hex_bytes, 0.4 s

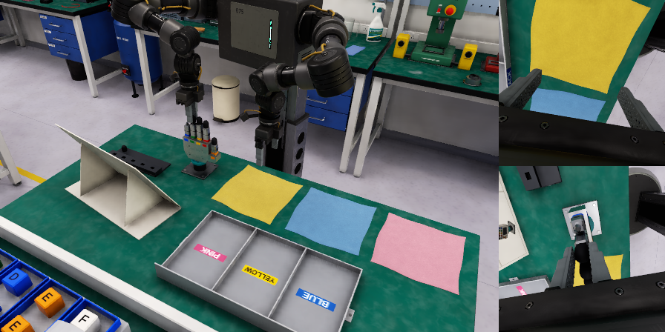R -203 690 1244, 0 100 0, 47 0 88, 21. L 71 742 1088, 0 100 0, 47 0 88, 110. Base. Camera 924, 1 59 81, 100 -1 0

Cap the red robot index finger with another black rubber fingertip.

7FE804851800800800DED800800800800800800000800800800
